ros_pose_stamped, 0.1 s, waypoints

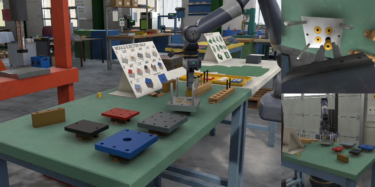R 441 282 965, 0 0 -100, 57 -82 0, 27. Base. Camera -66 1542 1252, 50 -83 -23, -86 -51 -1
pose: {position: {x: 0.4407, y: 0.2820, z: 0.9655}, orientation: {x: 0.955, y: 0.296, z: -0.001, w: 0.001}}
gripper: {position: 0.0272}
base: {forward: 0.0000, left: 0.0000, turn_left: 0.000}

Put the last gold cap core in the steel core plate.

pose: {position: {x: 0.4411, y: 0.2818, z: 0.9526}, orientation: {x: 0.955, y: 0.297, z: -0.001, w: 0.002}}
gripper: {position: 0.0181}
base: {forward: 0.0001, left: -0.0007, turn_left: 0.000}
